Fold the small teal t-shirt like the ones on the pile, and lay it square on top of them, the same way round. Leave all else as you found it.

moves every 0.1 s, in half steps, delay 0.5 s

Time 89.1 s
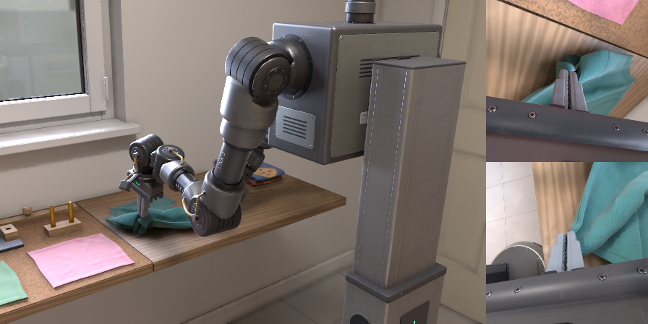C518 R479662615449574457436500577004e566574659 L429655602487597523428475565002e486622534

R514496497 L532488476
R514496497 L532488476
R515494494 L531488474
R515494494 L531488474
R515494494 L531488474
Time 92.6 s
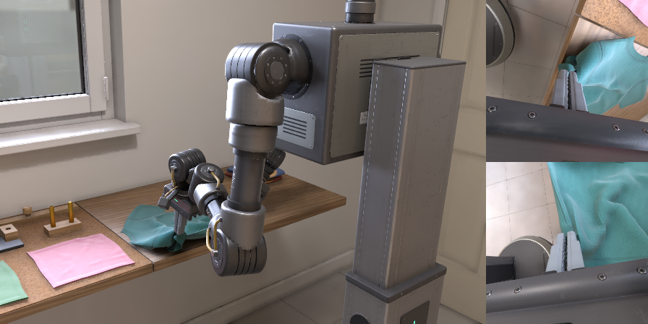C518 R495659613448574457436500577004e579573666 L459656575486596523428474564002e501629498

L520488480
L522488480
L524488477
L524488477
L524488479
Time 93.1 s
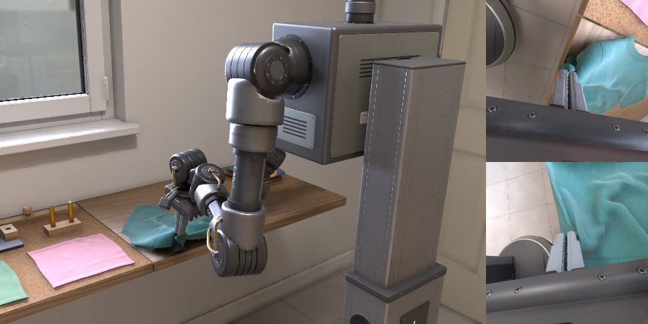C518 R495659613449574457436500577004e579574666 L460656574486596523428474564002e501629497

R506496497 L522488482
L520488484
L517488486
hold
hold
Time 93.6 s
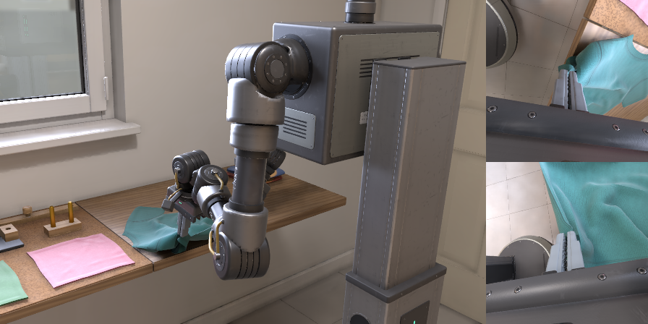C518 R495659613449574457436500577004e579574666 L462655572486596524428474564002e502628494

L519488486
L520488482
L522488478
L524486477
L524486477
L522488478
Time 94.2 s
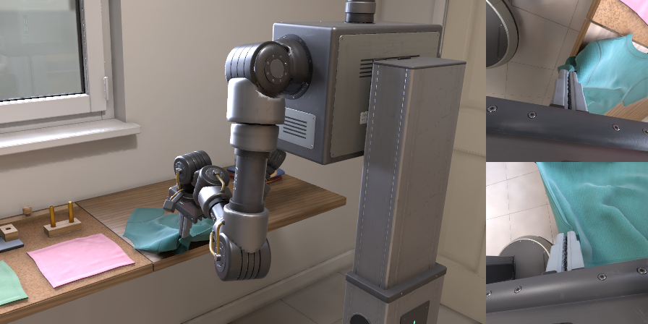C518 R495659613449574457436500577004e579573666 L463655571486596524428474564002e502628492

L522488478
L522486478
L520486482
hold
hold
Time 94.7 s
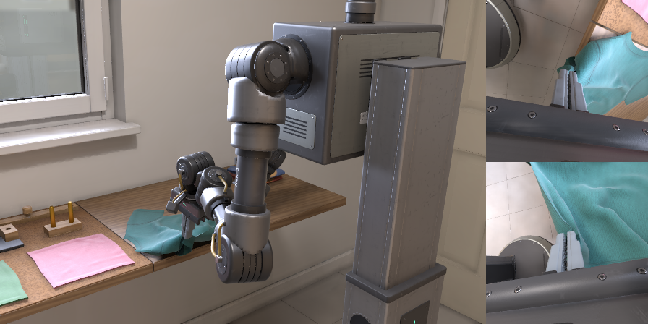C518 R495659613449574457436500577004e579573666 L465655568486596524428474564002e503628489

L515488486
L518488484
L520490482
L522488480
L524488477
L525486475
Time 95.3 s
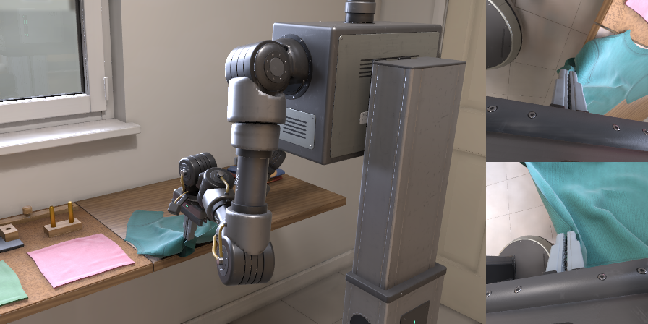C518 R495659613449574457436500577004e579574666 L467655566486596524428474564002e504627487

L525486473
L525484473
L525484475
R506496495 L522484480
L507500491
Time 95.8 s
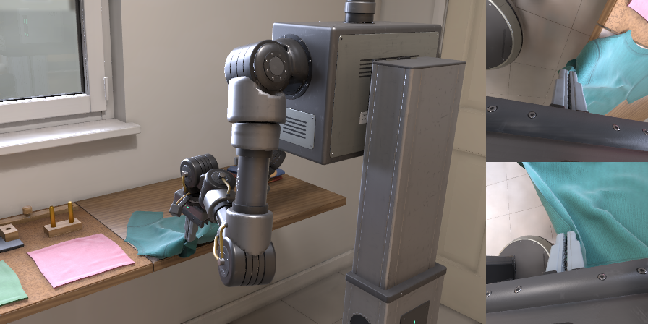C518 R495659613449574457436500577004e579574666 L468656565486596524428474564002e505627485

hold
hold
hold
hold
hold
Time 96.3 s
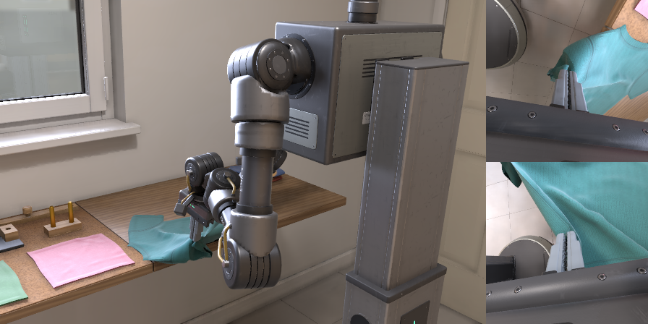C518 R496658612448574457436500577004e579573666 L472653561487596524428475565002e506626481

hold
hold
hold
hold
R506494497 L498494504500500502500
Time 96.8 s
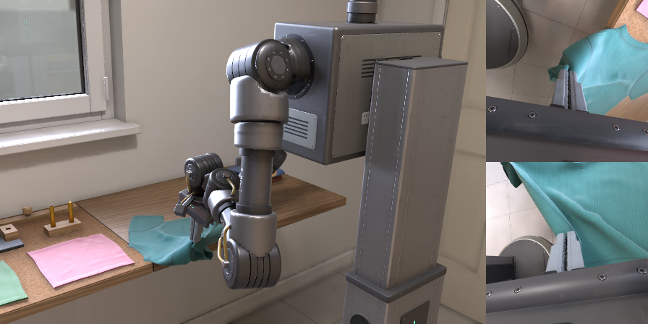C518 R495659613448574457436500577004e579574666 L472654561488597523428475565002e506626481

R510490497502500502500 L493488509502500504500
R512486497502500504500 L490482515502500504500
R512484495503500506500e511490509 L488480521504500504500
R512480495503500506500 L485476526505500506500
R512478499503498506500 L483474526505500506500
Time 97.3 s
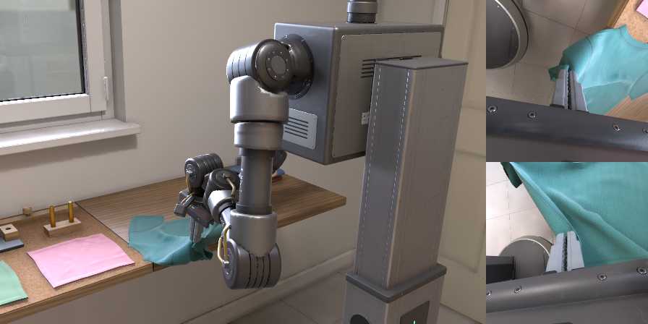C518 R495659613448574457436500577004e579574666 L472654561488597523428475565002e506626481

R508474503503498506500 L479468528505500506500
R506472503503498506500 L479464530507500505500
R505466508503500506500 L480458534507502507500
R503460512503500508500 L478456537507500507500
R502454516505500508500 L476454541507500507500
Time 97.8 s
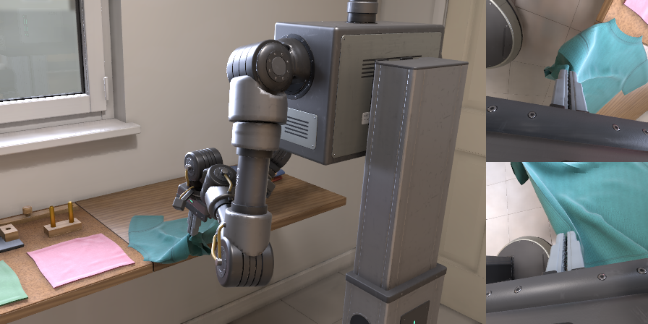C518 R498655612446573458436496577004e582572668 L469650565485595525429471564002e502627484

R498450522505498508500 L472452543507500507500
R495444529505498508500 L473448547507500507500
R494442535503498510500e518456518 L471444549507500509500
R490440539503500510500 L470440554509500509500
R486436542505500510500 L468436558509500509500
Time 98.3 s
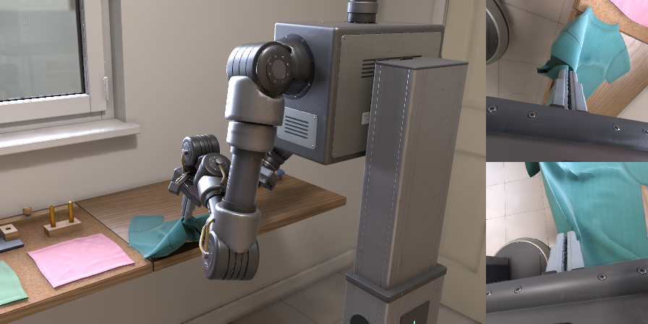C518 R500648613443571460436491576004e586568671 L464641573479593530431464563002e495627492

R483430546505498510500 L470436562509500509500
R481428550505498510500 L473436563509500509500
R478426555505498510500 L471434567509502509500
R474424557505500510500 L469430572509500509500
R472422561505500510500e509446509 L470426574509500509500
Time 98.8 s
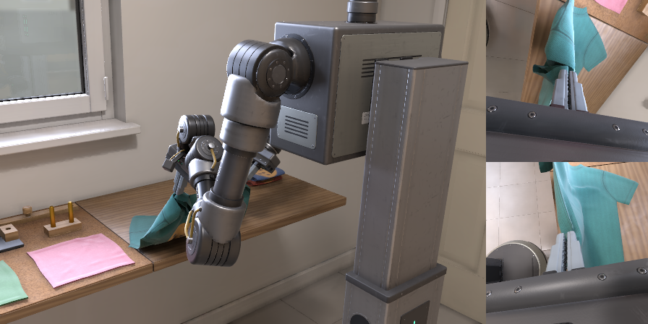C518 R499634620438568462436484575004e591559675 L457628585473589536434456560002e485626505

R475422563505500510500 L469426572509500509500
R471420565505498510500 L471428571509500511500
R469422568505498510500 L473430569509500511500
R469424570505498510500 L477432569509500511500
R471430569505500510500 L479436567509502509500
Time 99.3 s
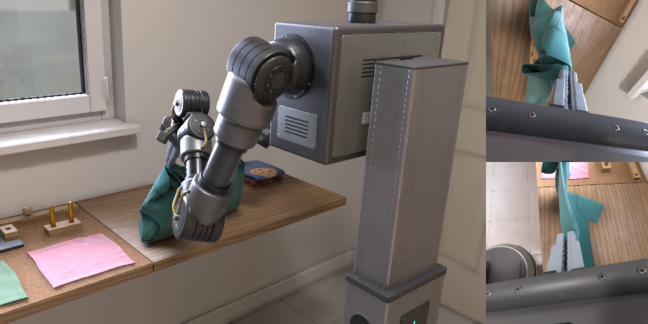C518 R493616633433565464437475573004e595548678 L449611601466584542437447557002e476621525

R473432569505500510500e500462502 L483440562509502509500
R477434567505500510500 L486444558509500509500
R483438566505500510500 L486444554509500509500
R487444562505500508500 L487446552507500507500
R489450562505500508500 L489450551507500507500
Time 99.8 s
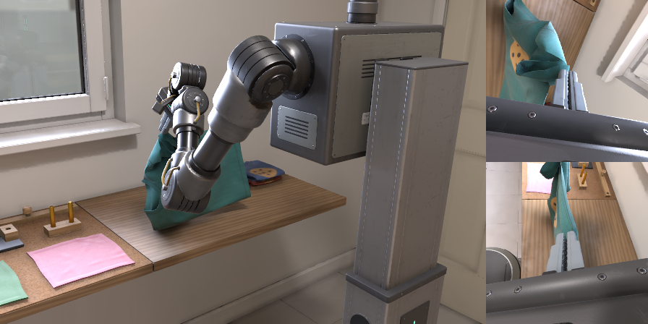C518 R486597650428561466438467571004e597536679 L443594619460578548442438553001e467611543

R490454557505498508500 L493456549507500507500
R494460553503498508500 L495464543507500507500
R495462549503500508500 L496468541507502507500
R497466547505500508500 L496472539507500507500
R499472542505500506500 L498474536507500505500
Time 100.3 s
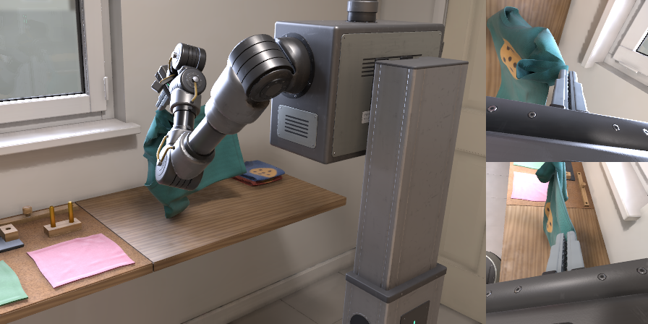C518 R481582666424556468441460570004e596529679 L439580633454572553447430549001e462601555

R500478536503500506500 L499478532507500505500
R499484530 L501480530505502506500
R501486526502500504500 L503484524505502506500
R502486520502500504500 L502484518
R501490512 L501490510502500502500
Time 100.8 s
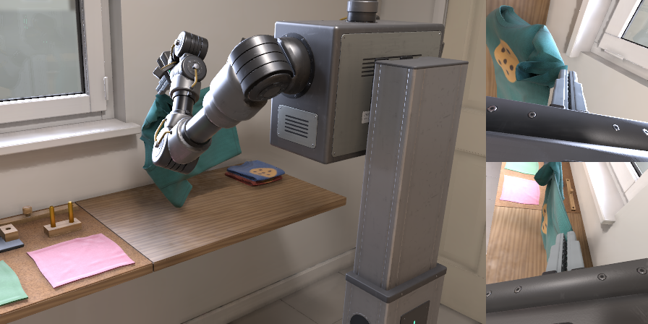C518 R480571680421552469443454568004e596525679 L437571644450566556451425545001e460593562

hold
hold
hold
hold
hold
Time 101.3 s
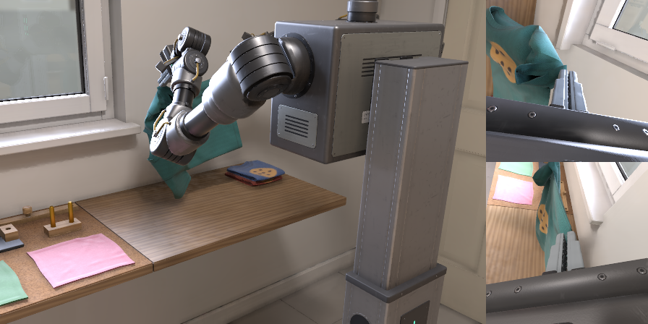C518 R480567687419550470445450567004e595524679 L437567651448562559455422542001e458588565

R498502500
R496502500
hold
hold
hold
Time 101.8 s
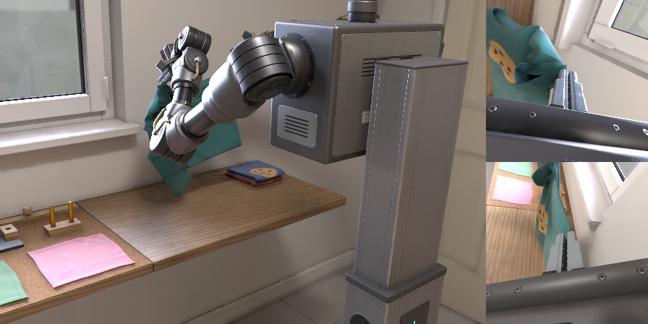C518 R480567688419550470445450567004e595524679 L437566652448562559455421542001e458588566

hold
hold
hold
hold
hold
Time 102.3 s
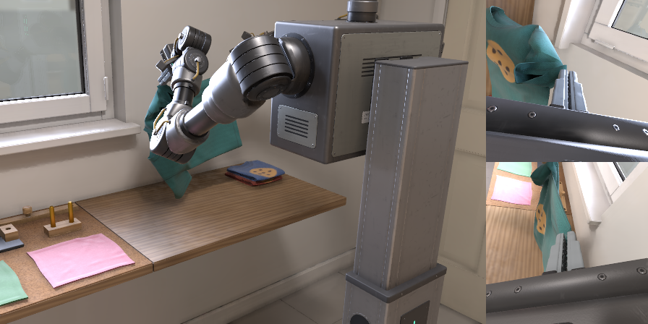C518 R479567688419550470445450567004e594525678 L437566652448562559455421542001e458588566

hold
hold
hold
hold
hold
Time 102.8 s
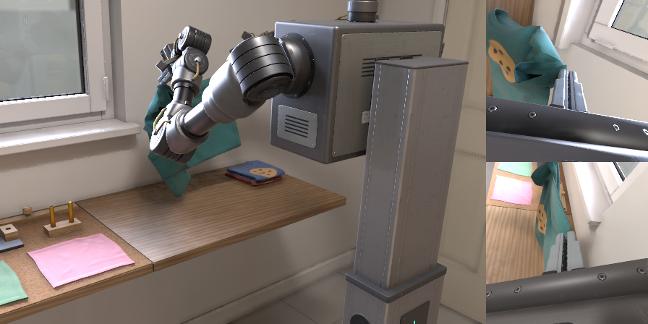C518 R479567688419550470445450567004e594525678 L437566652448562559455421542001e458588566

hold
hold
B503500500
B513500500
B528500500
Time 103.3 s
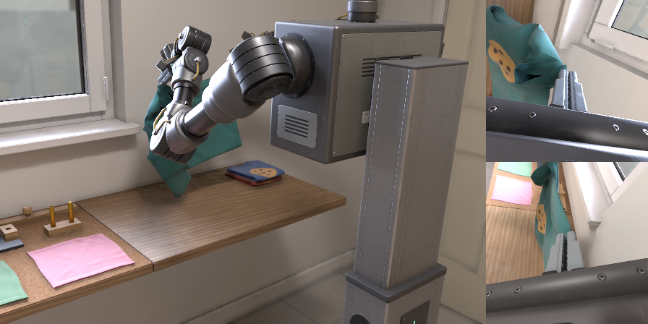C518 R479567688419550470445450567004e594525678 L437566652448562559455421542001e458588566

B541500500
B549500500
B551500500
R500502502500498500500 B547500500
B537500500
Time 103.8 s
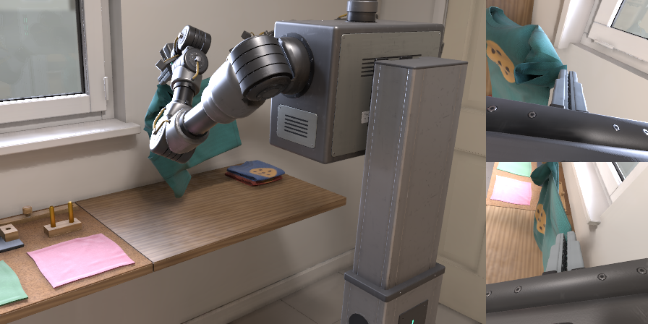C518 R479566689418550470445450567004e593525680 L437565653448561559455421542001e457588567

B524500500
hold
hold
R505492491
hold
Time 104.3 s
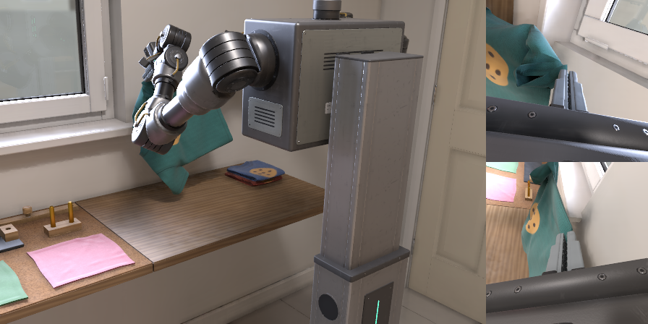C518 R462568710419550470444451567004e578525699 L420567674448562559454422542001e442588587

hold
hold
hold
hold
L505484493
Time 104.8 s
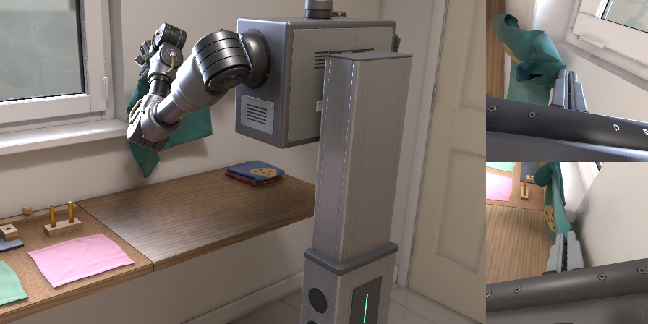C518 R460567713419550470444450566004e574525704 L418566677448561559455421542001e438588592

hold
hold
hold
hold
hold
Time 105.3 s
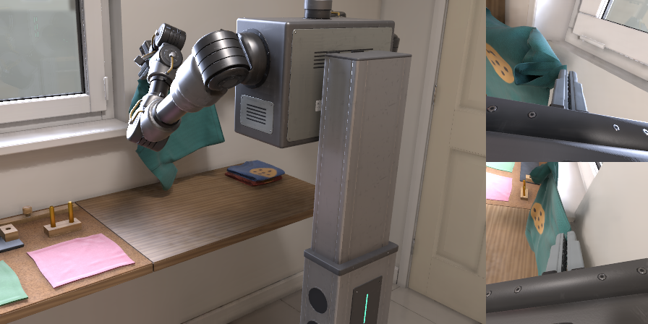C518 R459567714419550470444450566004e574525704 L417566678448562559455421542001e438588592

hold
hold
hold
hold
hold
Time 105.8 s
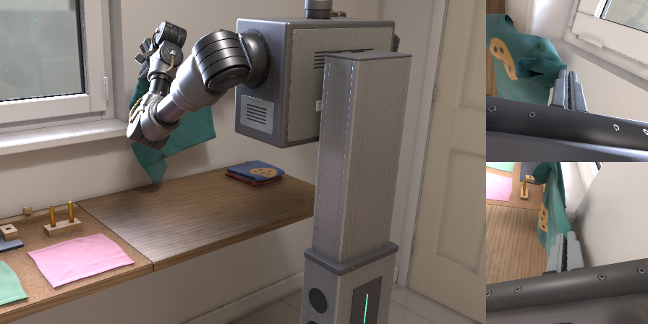C518 R459567714419550470444450566004e574525704 L418565678448562559455421542001e438587592

hold
hold
hold
hold
hold
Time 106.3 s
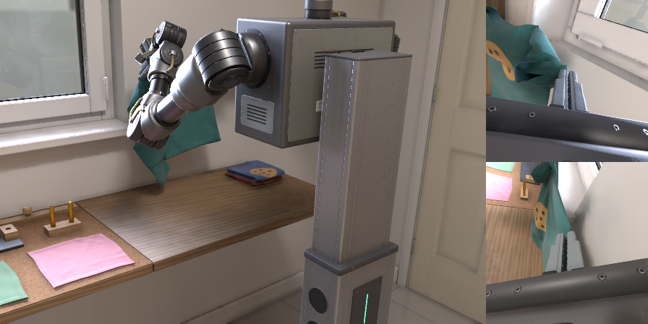C518 R459567714419550470444450566004e574525704 L418565678448562559455421542001e438587592

hold
hold
hold
hold
hold
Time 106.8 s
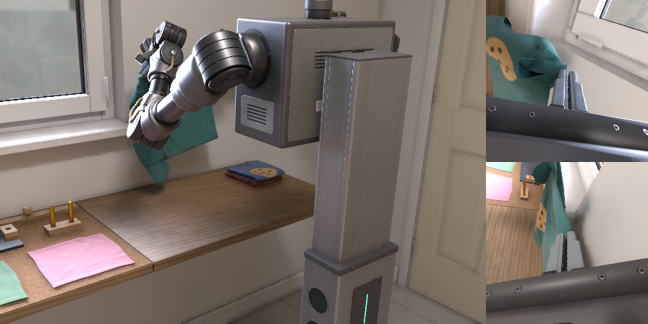C518 R459567714419550470444450566004e574525704 L418565677448562559455421542001e438587592

hold
hold
hold
hold
hold
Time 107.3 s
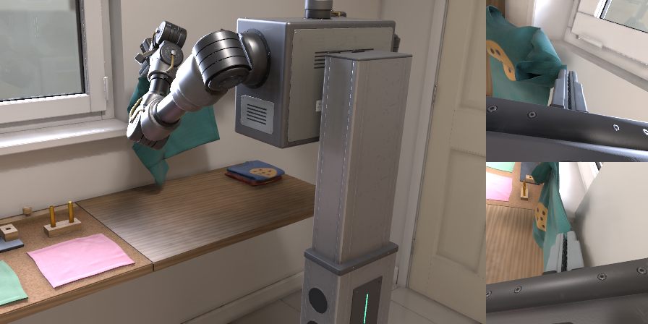C518 R459567714419550470444450566004e574525704 L418565677448562559455421542001e438587592

hold
hold
hold
hold
hold
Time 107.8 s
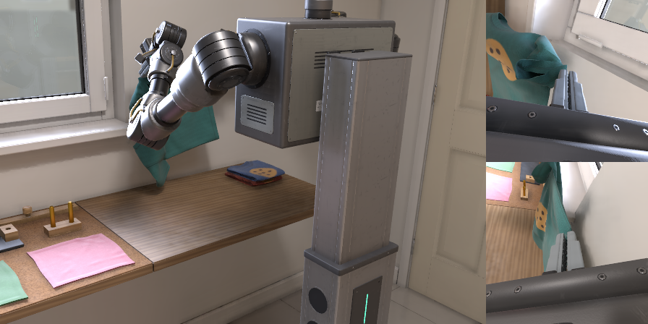C518 R459567714419550470444450566004e574525704 L418565677448562559455421542001e438587592

hold
hold
hold
hold
hold
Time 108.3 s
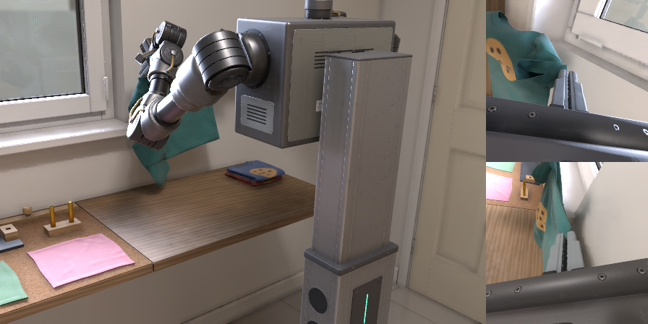C518 R459567714419550470444450566004e574525704 L418565677448562559455421542001e438587592

hold
hold
hold
hold
hold
hold
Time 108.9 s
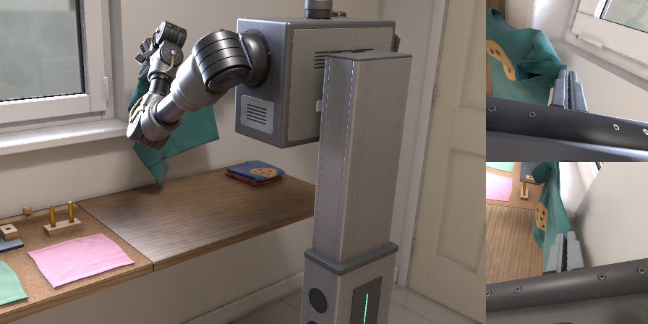C518 R459567714419550470444450566004e574525704 L418565677448562559455421542001e438587592

hold
hold
hold
hold
R505512491502498498500 L509512489500500498500
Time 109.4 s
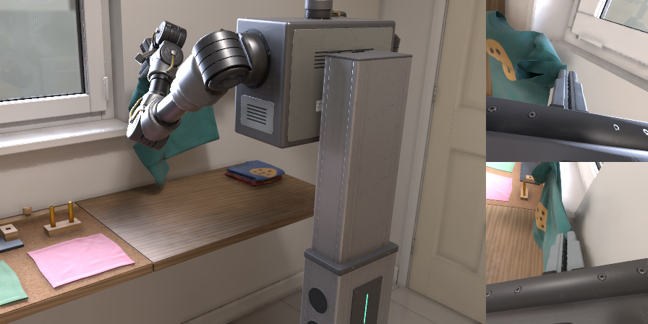C518 R459567714419550470444450566004e574525704 L418565677448562559455421542001e438587592

R512524485502496496500 L516522480498500496500
R518532478503494494500 L518532476498498496500
R522532476503492494500 L518534476496498496500
R521534474503492494500 L518536476495498494500
R521536474503492494500 L520538476495498492500
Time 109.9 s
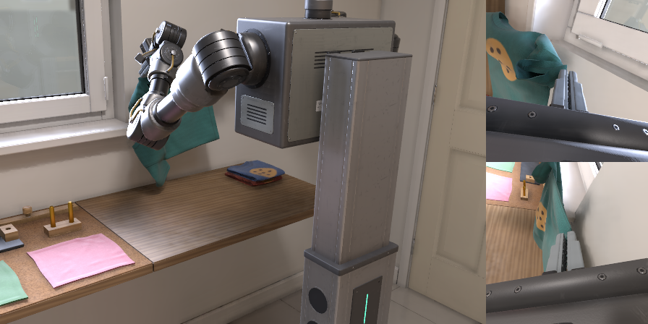C518 R459567714419550470444450566004e574525704 L418565677448562559455421542001e438587592

R521538474503492492500 L522540476497498494500
R523538473503492492500 L523540473497498494500
R525538471503492492500 L523540473495498494500
R527540469503490492500 L525542473495498492500
R529542469505490491500 L527542471495500494500
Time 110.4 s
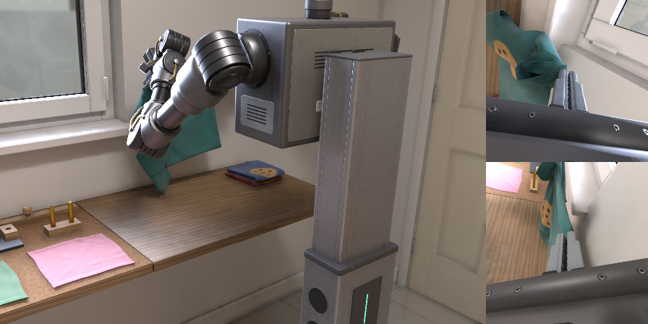C518 R464575708423555466438451562004e576526705 L422573672450565557451425544001e439592588

R531544469505490491500 L527546467495498492500
R531544467505490491500 L526544465495498492500
R529546467503490492500e502502500 L528546465495498492500
R529546467503490490500 L529546467495498492500
R529546467505490489500 L527548467495498492500
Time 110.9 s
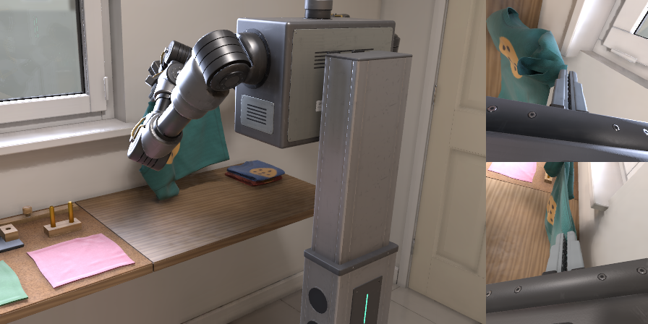C518 R470585701430561463431454556004e578527705 L428583665453570554446429545001e440598582

R530548465505490489500 L530548465495498492500
R530550463505490491500 L532546464495498492500
R532550462505490491500 L536548462495498492500
R532550462505488489500 L536550460495498490500
R532550462505488489500 L534552460493498491500
